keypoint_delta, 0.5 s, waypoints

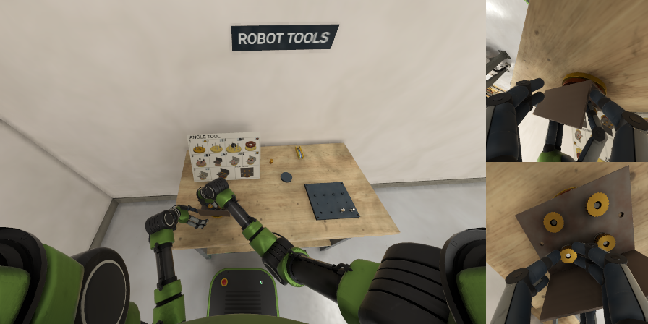R -173 813 350, 0 100 0, 95 0 -31, 16, tips 0 -17 145, 12 16 146, -12 17 147. L -208 800 285, 61 77 17, -58 29 76, 70, tips 0 44 145, 12 -42 146, -12 -42 146. Base. Head 0 52. Camera 887, 0 78 62, 100 0 0

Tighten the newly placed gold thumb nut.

R500501501487500504514499496t500493500i500507500m500509499 L500500500498501503503499497t500500500i500500500m500500500 B500500500 E500500
